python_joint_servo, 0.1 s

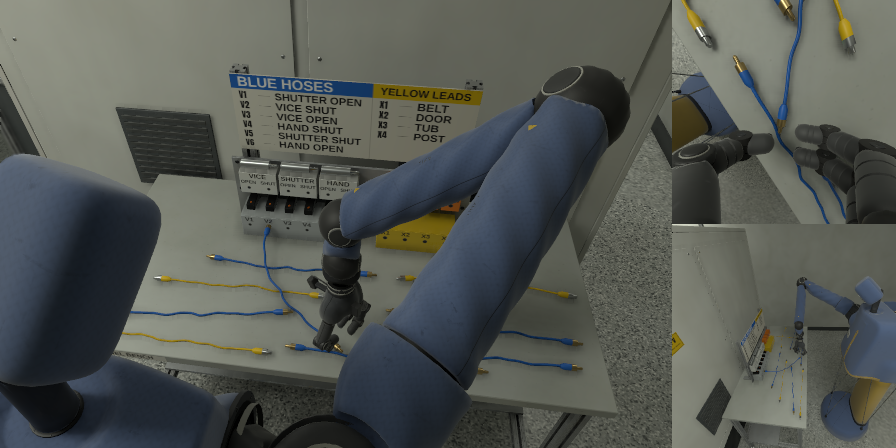R joints 115 32 -140 132 -49 -6 -150, 545 -190 60, 0 0 -100, 86 -52 0, 22, tips 0 -23 159, 15 22 160, -15 22 160. Torso joints 769. Base. Camera -105 -270 1073, 70 10 -71, 14 -99 0
arm.servo_j([2.015, 0.556, -2.438, 2.299, -0.863, -0.096, -2.625])
arm.gripper.move(0.022)
arm.move_thumb(0.000, -0.023, 0.159)
arm.move_index(0.015, 0.022, 0.160)
arm.move_middle(-0.015, 0.022, 0.160)
torso.move(0.769)
base.move(0.000, 0.000, 0.000)

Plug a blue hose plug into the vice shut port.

arm.servo_j([1.990, 0.563, -2.415, 2.289, -0.881, -0.103, -2.611])
torso.move(0.768)
